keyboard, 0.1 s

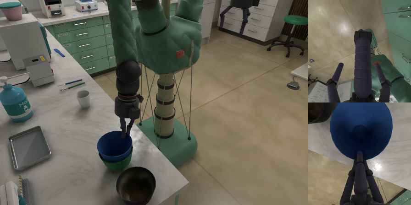R -109 570 544, -11 98 -19, -99 -13 -9, 9. L 341 294 883, 0 100 0, -81 0 -58, 102. Camera 682, 0 61 79, 100 0 0

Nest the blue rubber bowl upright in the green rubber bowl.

R> s1 z40
